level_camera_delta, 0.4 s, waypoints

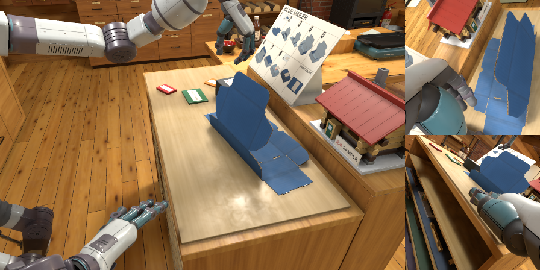R -164 589 374, 14 95 27, 45 -31 84, 35, tips 72 128 92, 38 177 120, 6 190 126. L 88 339 963, -27 95 14, -89 -30 35, 47, tips 22 -25 153, 29 -91 155, 6 -93 155. Base. Camera 1388, 0 57 82, 100 1 0

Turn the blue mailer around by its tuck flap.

R500500500500500500500t500500500 L530471426497449506504t500503500i500498500m500500500 B500500500
